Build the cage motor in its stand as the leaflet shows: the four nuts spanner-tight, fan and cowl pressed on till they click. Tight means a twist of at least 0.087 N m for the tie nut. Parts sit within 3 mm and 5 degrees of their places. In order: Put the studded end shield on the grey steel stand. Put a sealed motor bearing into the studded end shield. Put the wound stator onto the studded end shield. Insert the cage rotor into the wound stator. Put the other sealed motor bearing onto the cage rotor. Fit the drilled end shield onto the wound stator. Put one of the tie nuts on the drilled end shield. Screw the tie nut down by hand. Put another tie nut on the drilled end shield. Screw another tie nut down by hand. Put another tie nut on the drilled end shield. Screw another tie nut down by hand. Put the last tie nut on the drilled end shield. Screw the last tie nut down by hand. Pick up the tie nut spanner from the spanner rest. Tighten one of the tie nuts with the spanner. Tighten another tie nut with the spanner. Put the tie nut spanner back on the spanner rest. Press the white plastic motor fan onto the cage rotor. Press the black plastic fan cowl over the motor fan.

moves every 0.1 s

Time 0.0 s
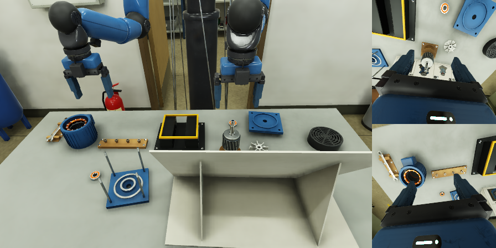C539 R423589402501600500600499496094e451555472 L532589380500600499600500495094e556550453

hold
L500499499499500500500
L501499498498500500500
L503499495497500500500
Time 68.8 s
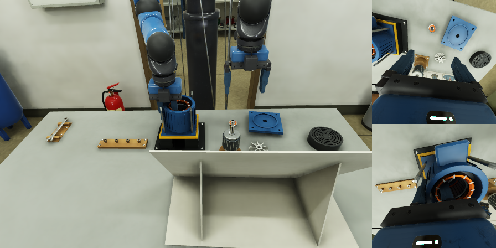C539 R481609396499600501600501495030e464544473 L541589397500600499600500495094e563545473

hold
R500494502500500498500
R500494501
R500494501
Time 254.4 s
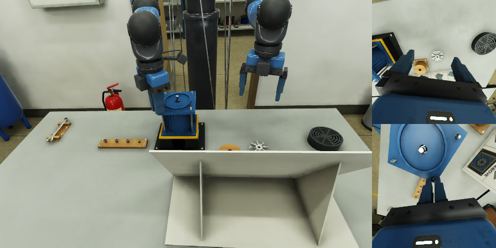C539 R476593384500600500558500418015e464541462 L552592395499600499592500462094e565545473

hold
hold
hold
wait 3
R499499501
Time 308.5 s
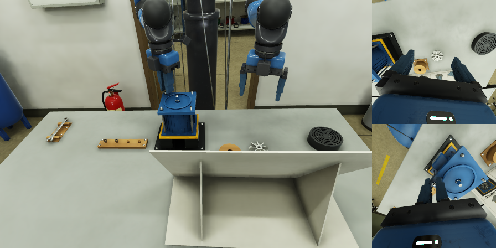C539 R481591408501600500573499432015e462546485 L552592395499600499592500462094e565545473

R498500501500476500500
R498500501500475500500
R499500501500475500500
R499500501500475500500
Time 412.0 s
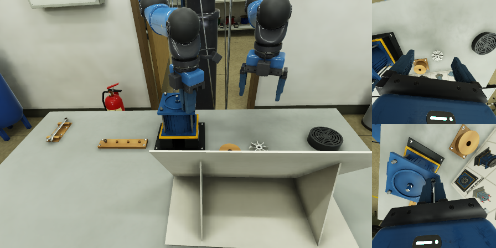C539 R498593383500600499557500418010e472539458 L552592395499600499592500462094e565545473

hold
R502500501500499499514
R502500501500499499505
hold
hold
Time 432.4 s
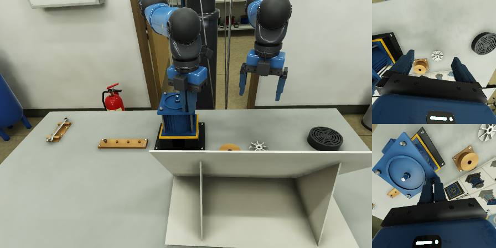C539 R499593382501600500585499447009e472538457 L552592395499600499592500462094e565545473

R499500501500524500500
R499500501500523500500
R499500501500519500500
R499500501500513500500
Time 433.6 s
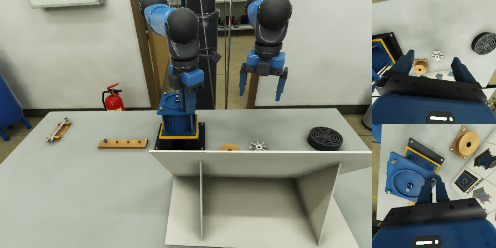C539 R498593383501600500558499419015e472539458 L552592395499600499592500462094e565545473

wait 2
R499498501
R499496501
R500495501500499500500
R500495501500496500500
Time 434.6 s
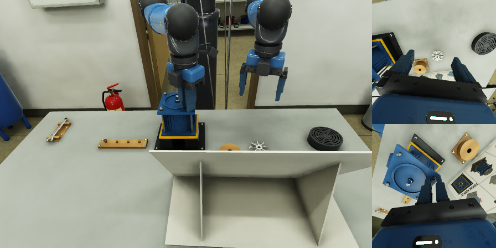C539 R498591383501600500570499428015e472539458 L552592395499600499592500462094e565545473

R502500499500475500500
R501500499500475500500
R502500499500475500500
R502500499500476500500
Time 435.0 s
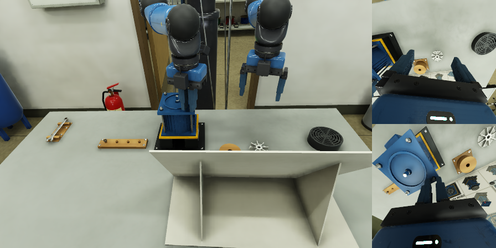C539 R499591382501600500593499464015e472538457 L552592395499600499592500462094e565545473

R502500500500476500500
R502499500500475500500
R502499500500475500500
R502499500499475500500
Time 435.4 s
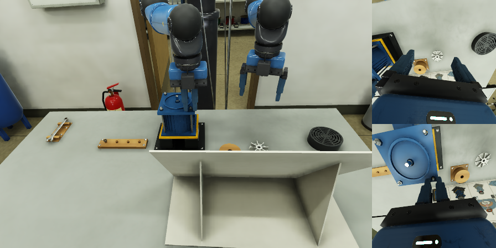C539 R500591382501600500600499497015e473538457 L552592395499600499592500462094e565545473

R502500501499475500500
R502500501500475500500
R502500500500475500500
R502500500500476500500
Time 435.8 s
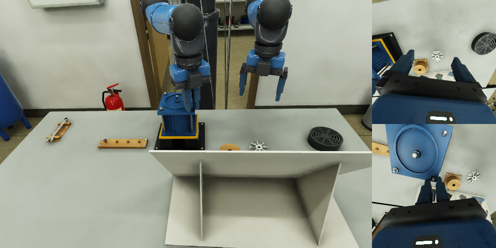C539 R501591382501600500592499539015e473538457 L552592395499600499592500462094e565545473

R501501501500476500500
R501500502500475500500
R501500502500475500500
R501500502500475500500
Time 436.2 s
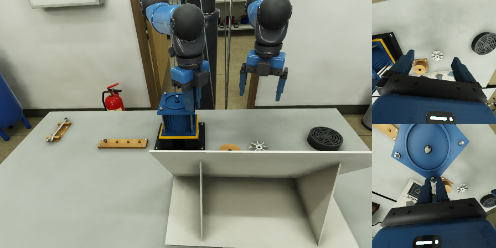C539 R501591382501600500574499567015e473538457 L552592395499600499592500462094e565545473

R501500501500475500500
R501499501500475500500
R501499501500475500500
R501499502500476501500
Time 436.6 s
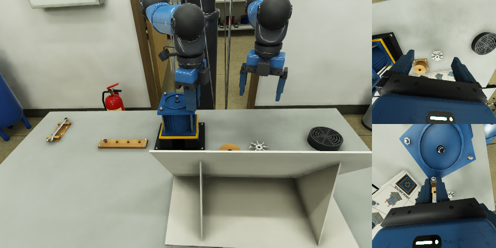C539 R501591383501600501543499590015e473538458 L552592395499600499592500462094e565545473

R500499502500476500500
R500500502500475500500
R500500502500475500500
R500499502500475500500
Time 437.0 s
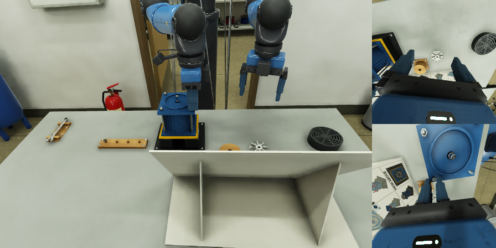C539 R501591384500600501506499600015e473538458 L552592395499600499592500462094e565545473

R500499502500475500500
R500500503500475500500
R500500503500475500500
R499500502500476500500
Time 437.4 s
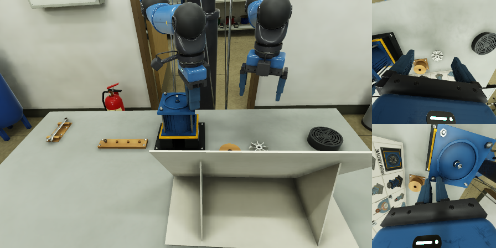C539 R501591385500600501468499595015e473539459 L552592395499600499592500462094e565545473

R499500501500481500500
R500500501500486500500
R501501500500492500500
R500503500500496500500
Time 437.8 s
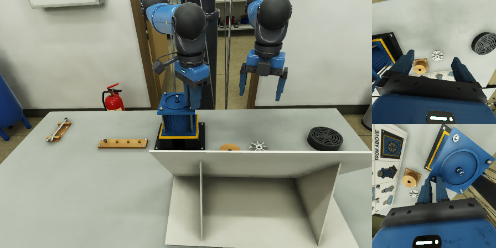C539 R501591385499600501444499583015e473539459 L552592395499600499592500462094e565545473

R500504500
R500504500
hold
hold
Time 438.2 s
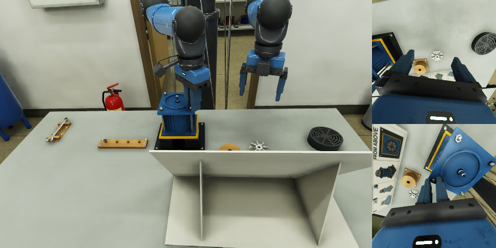C539 R501593385499600501442499582015e473539459 L552592395499600499592500462094e565545473

hold
R499500500500500500497
R499500500500500500496
hold
hold
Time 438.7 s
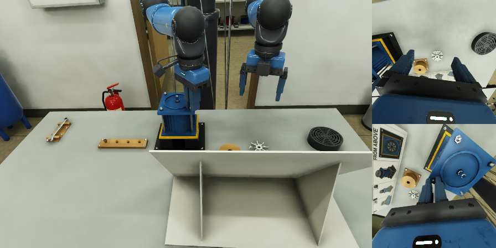C539 R501593385499600501442499582011e473539459 L552592395499600499592500462094e565545473

R501499500500500500497
hold
hold
R501499500
hold
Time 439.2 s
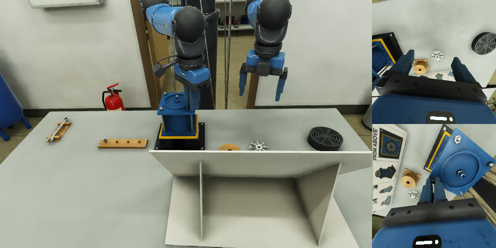C539 R501593385499600501442499582009e473539459 L552592395499600499592500462094e565545473

R501499500499500500496
R501499500499500500509
hold
R501499500500500499500
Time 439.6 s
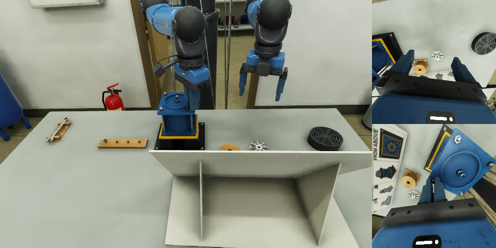C539 R501593385499600500442499582009e473539460 L552592395499600499592500462094e565545473

hold
hold
hold
R501500499500505500500
R502500499500511500500
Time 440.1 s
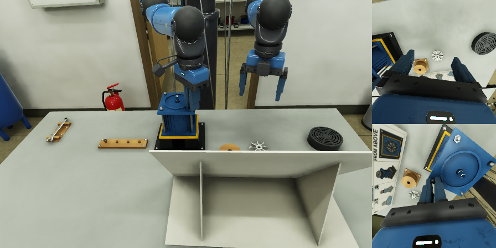C539 R501593385500600501445499583010e473539459 L552592395499600499592500462094e565545473

R502499498500517500500
R502499498500522500500
R502499498499524500500
R502499498499524500500
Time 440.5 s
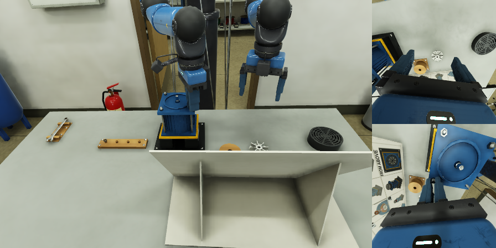C539 R501593385499600501468499595010e473539459 L552592395499600499592500462094e565545473

R501499498500524499500
R501499498500524499500
R501499498500524500500
R501500498500524500500
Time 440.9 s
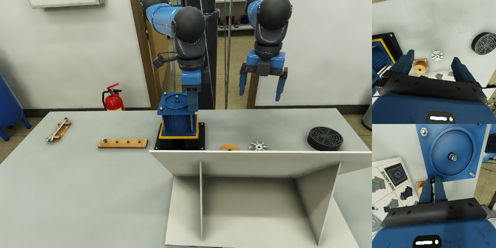C539 R501593384500600501509499600010e473538458 L552592395499600499592500462094e565545473

R501500498500525500500
R501500498499524500500
R500500498499524500500
R500500498500524500500
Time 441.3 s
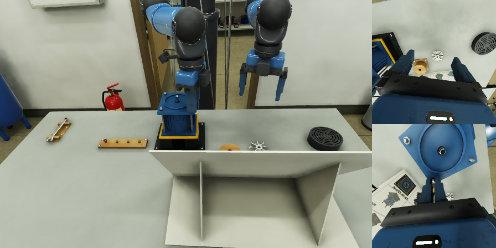C539 R501593383500600501540500592010e473538458 L552592395499600499592500462094e565545473

R500500498500524500500
R500500499500524500500
R499500499500524499500
R499500499500524499500
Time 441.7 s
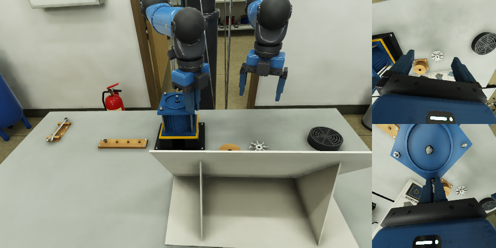C539 R501593383500600501571499571010e473538457 L552592395499600499592500462094e565545473

R499500499500524500500
R499500499500524500500
R499500499499524500500
R499500498499524500500
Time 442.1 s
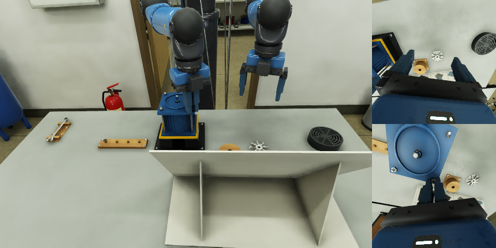C539 R500593382501600500593499536010e473538457 L552592395499600499592500462094e565545473

R499500499500524500500
R499500499500523500500
R499500499500523500500
R499500500500524500500
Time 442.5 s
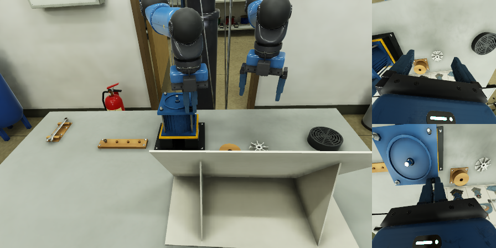C539 R500593382501600500600499500010e473538457 L552592395499600499592500462094e565545473

R499500500500524500500
R499500500500524500500
R499500500500524500500
R499500500499524500500
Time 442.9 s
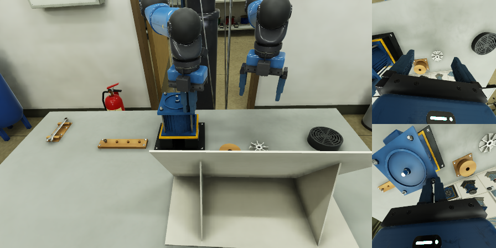C539 R499593382500600500593500463010e472538457 L552592395499600499592500462094e565545473

R499500500499524500500
R499500500500523500500
R499500500500523500500
R500500500500523500500
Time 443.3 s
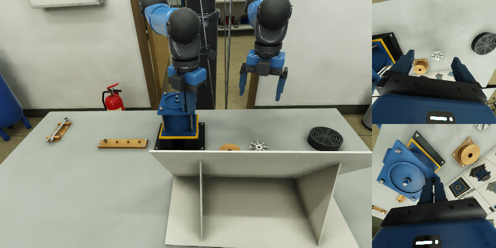C539 R498593383500600500574500433010e472538458 L552592395499600499592500462094e565545473

R500499500500519500500
R500499500500514500500
hold
hold
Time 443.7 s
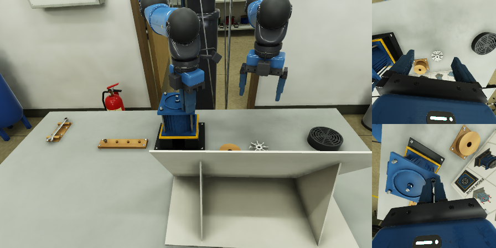C539 R498593383500600500558500418010e472538458 L552592395499600499592500462094e565545473

R501499500499500500500
hold
hold
R501499500500500499514
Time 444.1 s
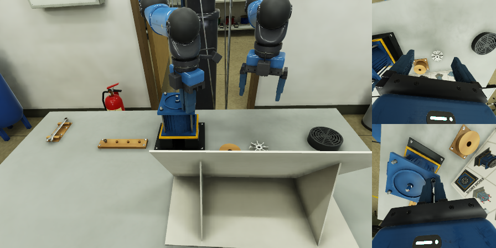C539 R498593383500600499557500418010e472539458 L552592395499600499592500462094e565545473

R501499499500500499505
hold
hold
hold
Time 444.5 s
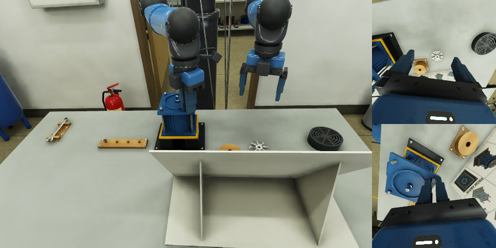C539 R498593383501600499557499418015e472539458 L552592395499600499592500462094e565545473

hold
R499500501
R499498501
R499497501
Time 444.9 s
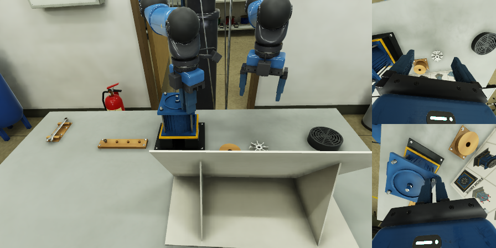C539 R498593383501600499557499418015e472539458 L552592395499600499592500462094e565545473

R500496501500498500500
R501496501500495500500
R501498500500492500500
R500500500500488500500
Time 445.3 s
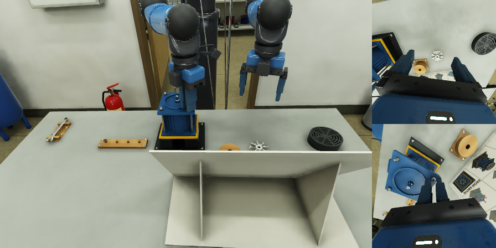C539 R498591383501600499563499422015e472539458 L552592395499600499592500462094e565545473

R500500499500482500500
R501499499500478500500
R502499499500476501500
R502500499500475501500
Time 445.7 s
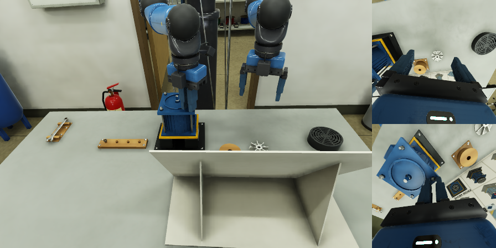C539 R499591382500600499584499446015e472538458 L552592395499600499592500462094e565545473

R502500498500475500500
R501500498500475500500
R501500499500475500500
R501500500500475500500
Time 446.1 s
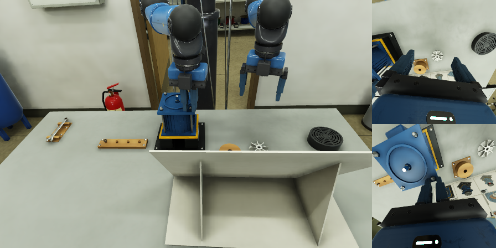C539 R499592382500600500598499482015e473538457 L552592395499600499592500462094e565545473

R502499501500475500500
R502499501500475500500
R502499501500475500500
R502499500500475500500
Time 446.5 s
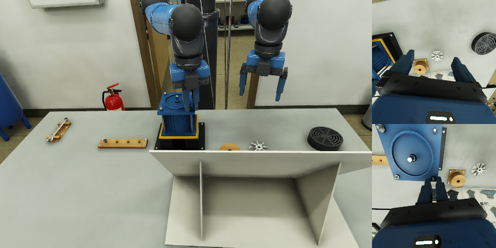C539 R500591382501600500599499516015e473538457 L552592395499600499592500462094e565545473

R502500500500475500500
R502500501500476500500
R501500502500476500500
R501500501500475500500
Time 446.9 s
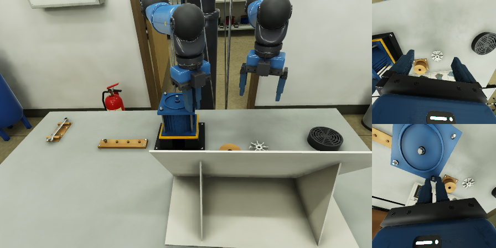C539 R501591382501600500583499556015e473538457 L552592395499600499592500462094e565545473

R501500501500475500500
R501499502500475500500
R501499502500475500500
R502499501500475500500
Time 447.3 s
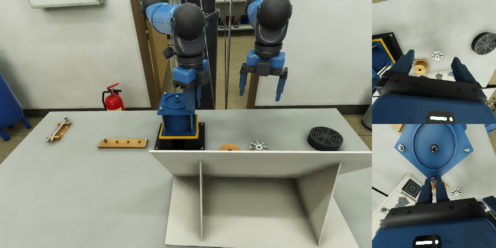C539 R501591383501600500556499583015e473538457 L552592395499600499592500462094e565545473

R501500501500475500500
R500500502500475500500
R500500502500476500500
R500500502500476500500
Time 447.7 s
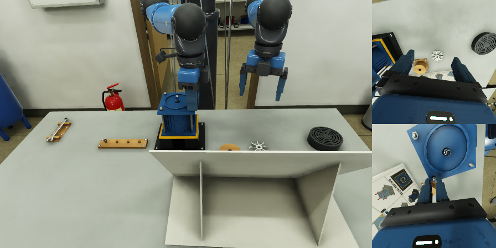C539 R501591383500600501520499598015e473538458 L552592395499600499592500462094e565545473

R500500502500475500500
R501499502500475500500
R501499502500475500500
R500500503500475500500
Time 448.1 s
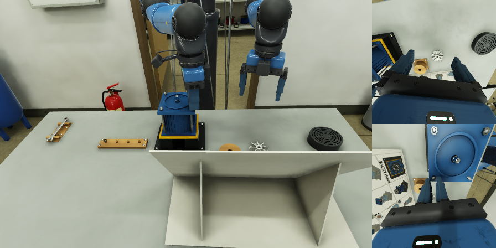C539 R502591384500600501482499598015e473538458 L552592395499600499592500462094e565545473

R499500503500475500500
R499500502500476500500
R499501502500481500500
R499501501500486500500
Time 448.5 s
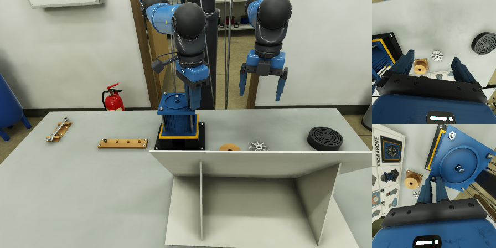C539 R501591385500600501449499586015e473539459 L552592395499600499592500462094e565545473

R499501501499491500500
R500502500
R500504500500499500500
R500503501
